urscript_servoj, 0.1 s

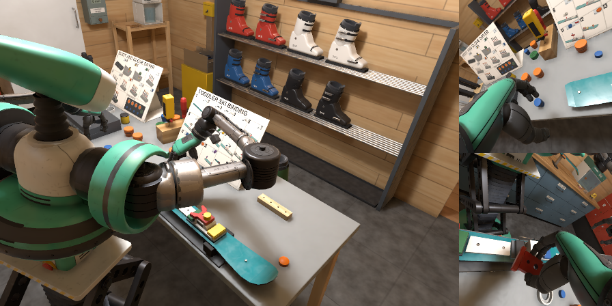R joints 91 46 -90 97 124 -80 -84, 417 -101 139, 0 2 -100, -64 77 2, 33, tips 15 23 124, 24 70 125, 7 70 125, -10 42 56, -22 42 51. L joints 84 91 -79 133 61 -63 49, 435 300 171, 0 1 -100, -100 0 0, 63, tips 15 -8 125, 24 -85 125, 6 -86 126, -10 -40 66, -22 -39 60. Torso joints 255. Base. Camera -371 -571 817, 78 30 -55, 39 -92 5
servoj([1.5933, 0.8063, -1.5731, 1.6926, 2.1574, -1.3908, -1.4621]) # right
rq_move(168) # right
set_thumb([0.015, 0.023, 0.124]) # right
set_index([0.024, 0.070, 0.125]) # right
set_middle([0.007, 0.070, 0.125]) # right
set_ring([-0.010, 0.042, 0.056]) # right
set_little([-0.022, 0.042, 0.051]) # right
servoj([1.4669, 1.5820, -1.3813, 2.3267, 1.0714, -1.0992, 0.8618]) # left
rq_move(89) # left
set_thumb([0.015, -0.008, 0.125]) # left
set_index([0.024, -0.085, 0.125]) # left
set_middle([0.006, -0.086, 0.126]) # left
set_ring([-0.010, -0.040, 0.066]) # left
set_little([-0.022, -0.039, 0.060]) # left
set_torso([0.255])
set_base([0.000, 0.000, 0.0000])

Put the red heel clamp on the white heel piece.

servoj([1.5998, 0.6956, -1.5870, 1.6563, 2.1721, -1.4471, -1.5345]) # right
rq_move(208) # right
set_thumb([0.016, 0.042, 0.119]) # right
set_index([0.022, 0.059, 0.123]) # right
set_middle([0.006, 0.060, 0.122]) # right
set_ring([-0.011, 0.042, 0.056]) # right
set_little([-0.021, 0.042, 0.051]) # right
servoj([1.4639, 1.5805, -1.3843, 2.3245, 1.0681, -1.0957, 0.8630]) # left
set_middle([0.006, -0.085, 0.126]) # left
set_little([-0.021, -0.039, 0.060]) # left
set_torso([0.256])
